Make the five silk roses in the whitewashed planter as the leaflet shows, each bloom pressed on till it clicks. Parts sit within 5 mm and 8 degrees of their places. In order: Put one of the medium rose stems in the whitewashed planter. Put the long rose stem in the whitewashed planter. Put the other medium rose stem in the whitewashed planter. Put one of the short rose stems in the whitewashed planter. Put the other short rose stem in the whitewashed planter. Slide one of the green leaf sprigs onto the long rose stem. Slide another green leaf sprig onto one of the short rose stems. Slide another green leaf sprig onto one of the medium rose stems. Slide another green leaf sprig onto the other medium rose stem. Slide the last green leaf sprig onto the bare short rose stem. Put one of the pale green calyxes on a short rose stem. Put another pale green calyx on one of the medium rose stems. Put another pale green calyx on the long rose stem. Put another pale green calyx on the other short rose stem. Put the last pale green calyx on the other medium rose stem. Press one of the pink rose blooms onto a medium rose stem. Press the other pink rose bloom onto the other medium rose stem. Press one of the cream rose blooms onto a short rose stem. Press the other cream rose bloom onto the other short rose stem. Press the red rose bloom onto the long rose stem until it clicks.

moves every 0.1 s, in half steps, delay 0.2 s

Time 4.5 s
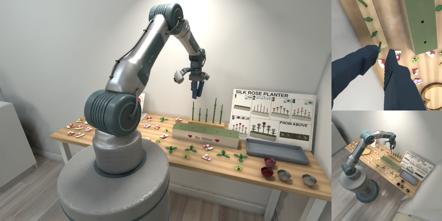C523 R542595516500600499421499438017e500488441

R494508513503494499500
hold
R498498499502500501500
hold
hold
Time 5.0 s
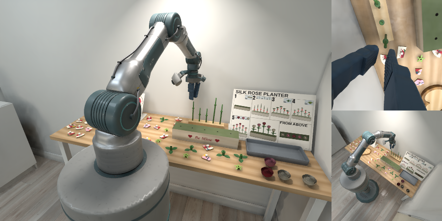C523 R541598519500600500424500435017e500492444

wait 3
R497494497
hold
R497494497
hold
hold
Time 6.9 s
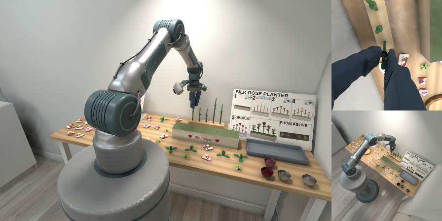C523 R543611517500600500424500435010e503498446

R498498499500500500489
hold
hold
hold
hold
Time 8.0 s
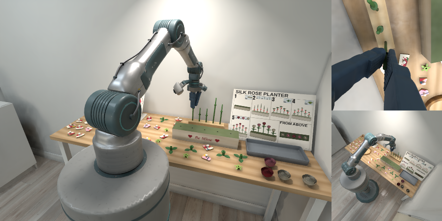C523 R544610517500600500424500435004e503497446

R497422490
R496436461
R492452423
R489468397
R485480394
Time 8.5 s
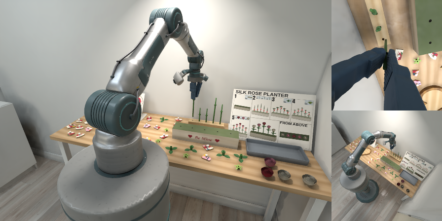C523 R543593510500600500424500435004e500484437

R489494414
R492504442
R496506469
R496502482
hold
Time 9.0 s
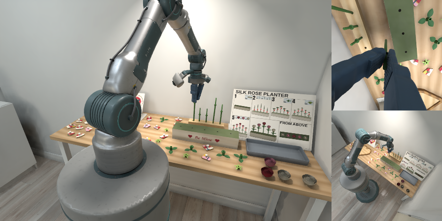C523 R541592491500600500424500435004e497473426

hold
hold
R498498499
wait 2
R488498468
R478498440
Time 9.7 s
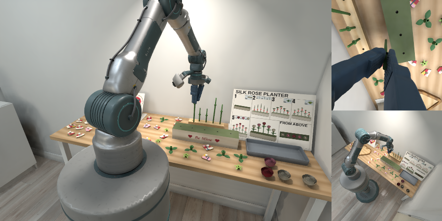C523 R541592491500600500424500435004e497473426

R476500435
R483504452
R491508471
R493508483
R495512490
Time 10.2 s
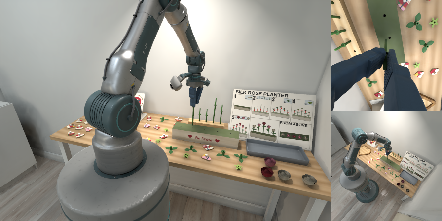C523 R537593479500600500424500435004e495468419

R496516494
R497514497
hold
hold
hold
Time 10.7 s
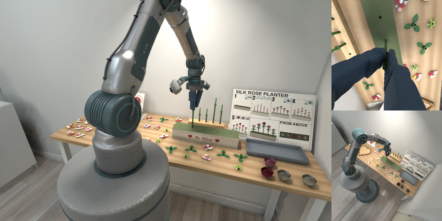C523 R537597478500600500424500435004e496468420

R497516497
R496536499
R496546499
R496540499499500502514
R496524499501500503511
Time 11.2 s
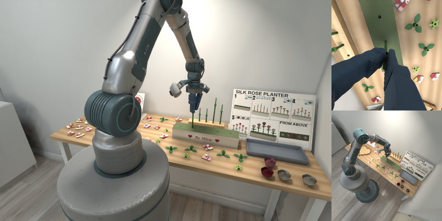C523 R537603478501600500424500435004e497471423

hold
R498498499500500500500
hold
hold
hold
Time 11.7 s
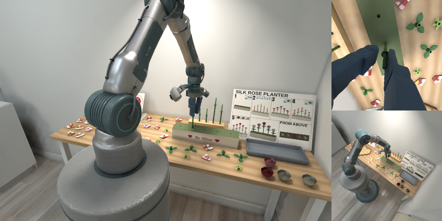C523 R537606478500600500424500435017e499473424

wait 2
R495472496
R494446494
R497418495
R508412503
R540428532
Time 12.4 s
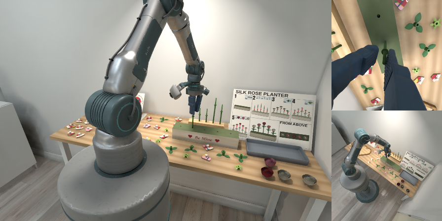C523 R536600477500600500424500435017e496468420

R574454561
R599476582
R608484587
R608490587
R603494583
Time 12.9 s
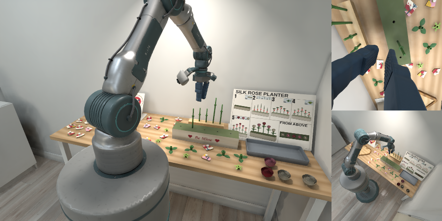C523 R555586492499600499424499435017e503477426

R582504568
R558510547
R530508525
R513504511
hold
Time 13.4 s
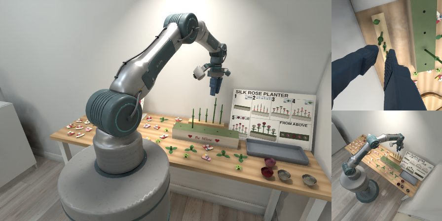C523 R573587507499600499424498435017e515497437

hold
hold
R504512489
R506530481
R506544483
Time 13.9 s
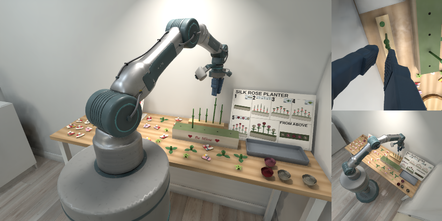C523 R574588508500600500424500435017e516497437

R500548494
R496546499
R496538499500498500493
R499520497
R501506498
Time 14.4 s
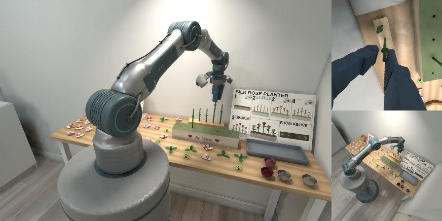C523 R575599506500600500424499435017e518501438

R500498500
hold
hold
R497498497501500498490
hold
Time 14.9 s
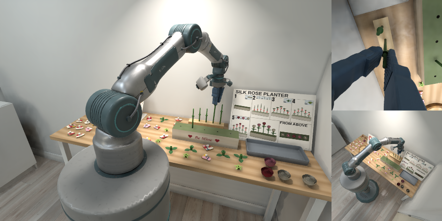C523 R576601506500600500424499435010e518502438

hold
hold
hold
hold
R496468499
R496438499
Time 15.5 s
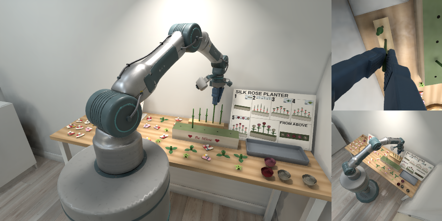C523 R576601506500600500424500435004e518501438

R494414498
R491416490
R471432467
R447454438
R429470417
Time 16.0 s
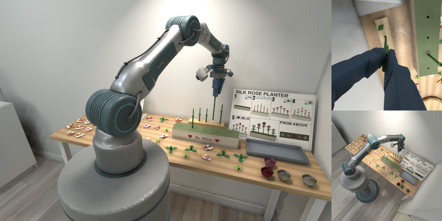C523 R574585504500600500424500435004e514492434

R427480412
R442496429
R461506453
R479506476
R488502485
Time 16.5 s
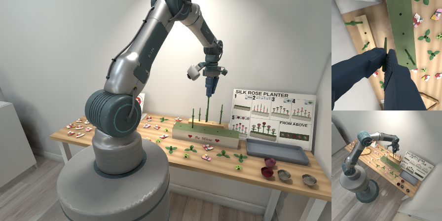C523 R559581486501600501424501435004e504473421

R492496493
hold
hold
hold
R490500467
R485502440
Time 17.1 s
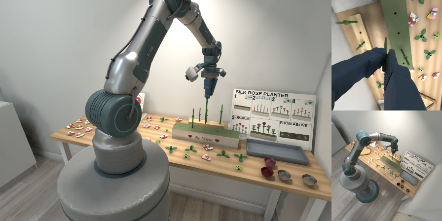C523 R558582484500600500424500435004e503472420

R483504433
R485506451
R489508471
R493506483
R495508490
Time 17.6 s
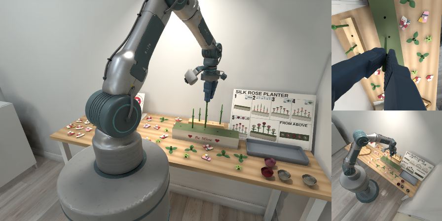C523 R555584472500600500424500435004e500467413

R496514494
R497512497
hold
hold
hold
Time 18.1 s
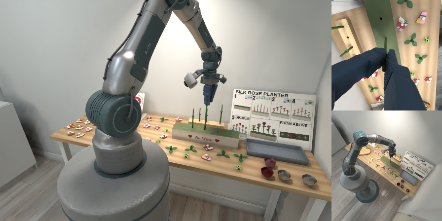C523 R555587471500600500424500435004e501467414

R496516501
R495536503
R493548502
R493540502500500500514
R494522500502500501511
hold
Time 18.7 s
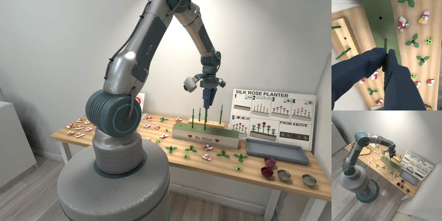C523 R554595471501600500424500435004e503470417

hold
hold
hold
hold
hold
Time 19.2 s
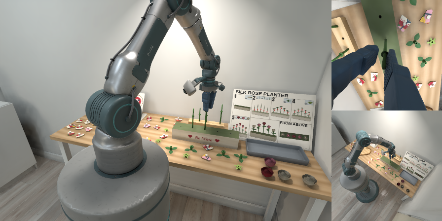C523 R554596471500600500424500435017e504471417

R494472498
R494444498
R494418500
R503418505498498499500
R535454535498488499500
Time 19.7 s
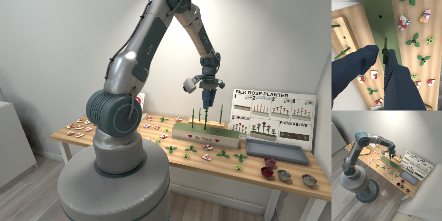C523 R554589471500600501424500435017e500467414

R568500567499476502500
R587538585499472502500
R591548586500472500500
R586552582501474498500
R581552578503474499500
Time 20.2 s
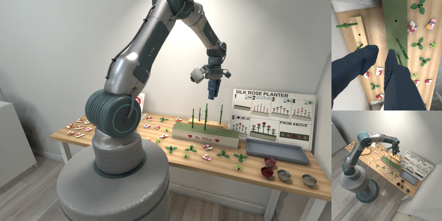C523 R570587487499600499437499422017e511481425

R565548564503480499500
R545538547503484497500
R523522527
R509508511501496496500
R501500503501498498500
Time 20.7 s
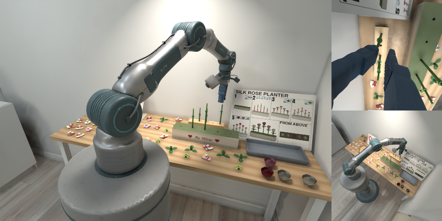C523 R584597501499600499450499413017e522504436

hold
hold
hold
hold
R501524498
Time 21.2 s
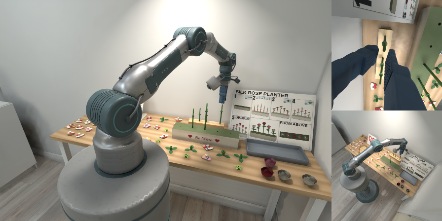C523 R585598502500600500451500413017e522505436

R504552499
R503566499
R500554500501500498493
R498530499
R498510499
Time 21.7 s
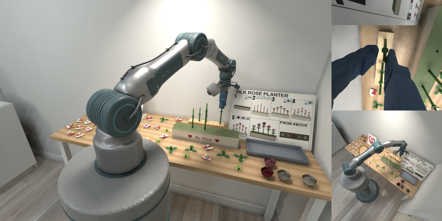C523 R586610503500600500451500413017e524511438

R500498500
hold
hold
R496496499500500500490
hold
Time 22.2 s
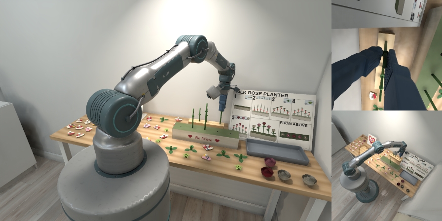C523 R586611503500600500451500413010e525512438

hold
hold
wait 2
R499468497
R497440497
R497418497
